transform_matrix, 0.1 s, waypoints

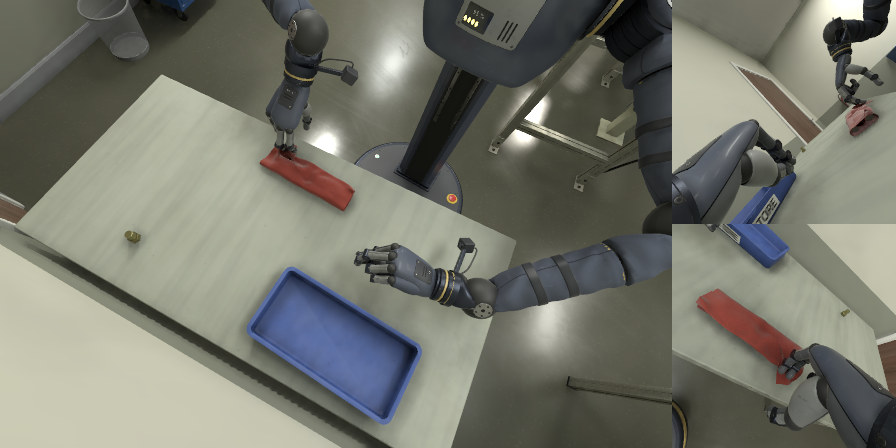R 401 -251 908, -14 0 -99, 99 0 -14, 48, tips 15 15 125, 24 78 126, 6 78 125, -10 40 66, -21 39 60. L 578 27 931, 30 -77 -56, -4 57 -82, 0, tips 15 -43 125, 24 -50 125, 6 -49 125, -10 -41 62, -22 -40 56. Camera 756 48 1536, -33 -16 -93, -54 84 5
right matrix: 0.001 0.989 -0.145 0.401 1.000 -0.001 0.001 -0.251 0.001 -0.145 -0.989 0.908; gripper: 0.048; thumb: 0.015 0.015 0.125; index: 0.024 0.078 0.126; middle: 0.006 0.078 0.125; ring: -0.010 0.040 0.066; little: -0.021 0.039 0.060
left matrix: -0.953 -0.041 0.299 0.578 -0.268 0.573 -0.774 0.027 -0.140 -0.818 -0.557 0.931; gripper: 0.000; thumb: 0.015 -0.043 0.125; index: 0.024 -0.050 0.125; middle: 0.006 -0.049 0.125; ring: -0.010 -0.041 0.062; little: -0.022 -0.040 0.056

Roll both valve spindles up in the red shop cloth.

right matrix: 0.008 0.989 -0.146 0.402 1.000 -0.008 0.001 -0.252 0.000 -0.146 -0.989 0.899; gripper: 0.047; thumb: 0.016 0.016 0.124; index: 0.024 0.077 0.125
left matrix: -0.953 -0.041 0.299 0.577 -0.268 0.573 -0.774 0.026 -0.140 -0.818 -0.557 0.931; thumb: 0.015 -0.049 0.123; index: 0.023 -0.048 0.125; middle: 0.006 -0.048 0.124; ring: -0.010 -0.041 0.061; little: -0.021 -0.040 0.056
